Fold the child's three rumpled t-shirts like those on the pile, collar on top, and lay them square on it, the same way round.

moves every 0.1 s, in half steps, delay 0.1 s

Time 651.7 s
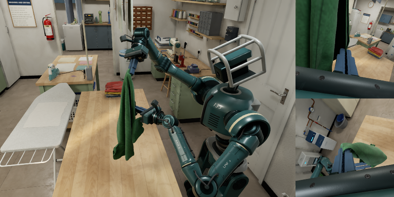C527 R483581466479570432428536560003e526594548 L487630476423504563563500577002e559665384

hold
hold
hold
hold
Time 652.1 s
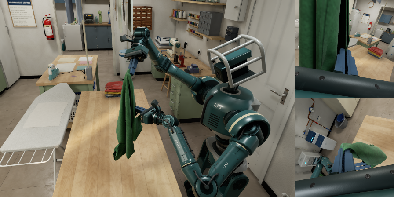C527 R483581466479570432428536560003e526594548 L487630476423504563563500577002e559665384

hold
hold
hold
hold
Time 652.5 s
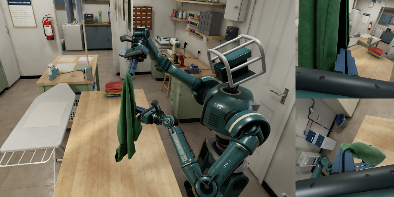C527 R483581466479570432428536560003e526594548 L487630476423504563563500577002e559665384

hold
hold
hold
hold
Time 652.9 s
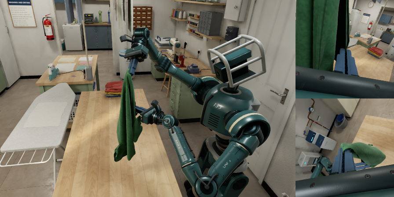C527 R483581466479570432428536560003e526594548 L487630476423504563563500577002e559665384

hold
hold
hold
hold
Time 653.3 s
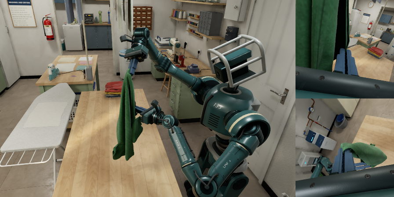C527 R483581466479570432428536560003e526594548 L487630476423504563563500577002e559665384

hold
hold
hold
hold
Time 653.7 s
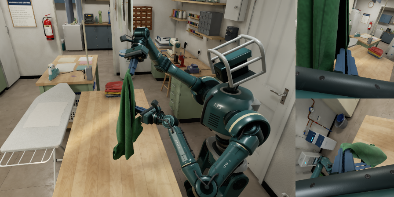C527 R483581466479570432428536560003e526594548 L487630476423504563563500577002e559665384

hold
hold
hold
hold
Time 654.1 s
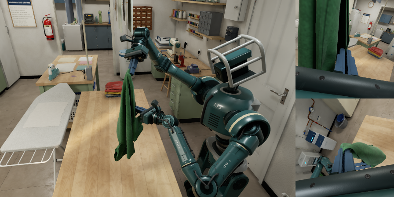C527 R483581466479570432428536560003e526594548 L487630476423504563563500577002e559665384

hold
hold
hold
hold
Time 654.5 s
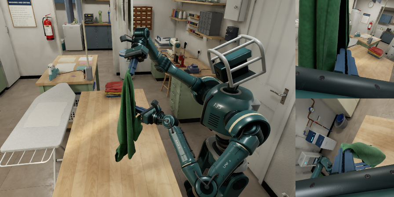C527 R483581466479570432428536560003e526594548 L487630476423504563563500577002e559665384

hold
hold
hold
hold
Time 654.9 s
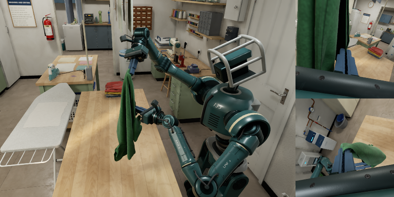C527 R483581466479570432428536560003e526594548 L487630476423504563563500577002e559665384

hold
hold
hold
hold
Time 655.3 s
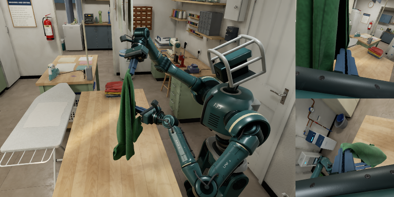C527 R483581466479570432428536560003e526594548 L487630476423504563563500577002e559665384

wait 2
R500502502500498500500 L500498498
R499502506502494502500 L503496496498502498500
R498504514501490504500 L506492489495506495500
R499508518501488506500 L509488479491510491500
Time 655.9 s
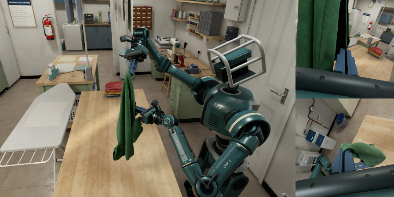C527 R483582466479570432427536559003e526594548 L487630476423504564564500577002e559664383

R500514524501482508500 L513482472488512488500
R502516529502478510500 L513478468486514488500
R499518532502476512500 L512478465484516485500
R497518532504476513500 L512476463486516486500
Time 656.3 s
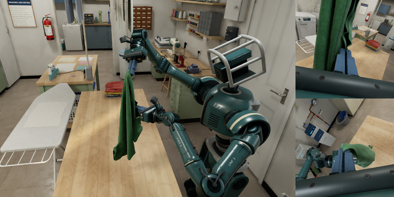C527 R483584472484570430419531550003e525598552 L489626470429516569570500572002e560652374

R495520532504476511500 L514476464486516486500
R497520532502476510500e501514520 L512478463486514486500
R499522532500478510500 L512476463484516487500
R501522531500478510500 L514476464483518489500
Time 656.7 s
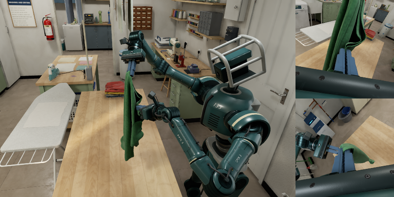C527 R482589478490570429409522535003e524602556 L492621462439530573577500564002e563640368

R501522531500478510500 L512474463483520491500
R503524531500480510500 L510476461483520491500
R505526531500480510500 L510474461481518491500
R505528531501480508500 L510474463481518491500e493464505
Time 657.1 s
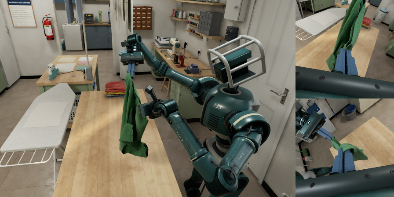C527 R482593485496569428403515520003e524607561 L494616454452543576585501553002e563635367

R505528531501480508500 L506472462483518491500
R505528531500480510500 L504474462483518491500
R505530531500480510500 L502476462483520491500
R505528533500480510500 L502474464483518491500
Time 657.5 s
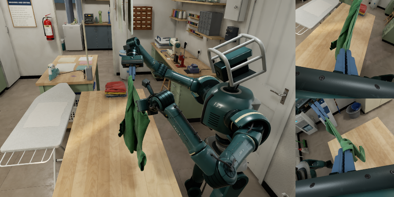C527 R483600492501569428400508505003e524612567 L496610446466556576591501541002e561627369

R506526527501482508500 L501478470485516494500
R505520521501488506500 L500484474487512494500
R504514515501492504500 L499488480490508496500
R502508510502494502500 L498492488
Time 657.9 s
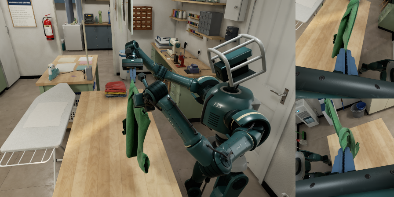C527 R484605497506570428400501493003e525616571 L496606440478566572596500529002e558620373

L499496494
L501498496500500500500
R500500500
hold
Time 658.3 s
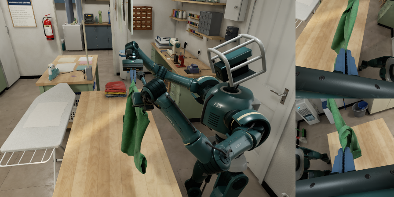C527 R484606498507570429400500490003e525617571 L496605438480567571596500527002e557619374

R500500502
hold
hold
hold
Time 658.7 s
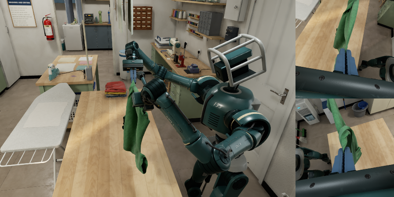C527 R484606498507570429400500490003e525617571 L496605438480567571596500527002e557619374

hold
hold
hold
hold
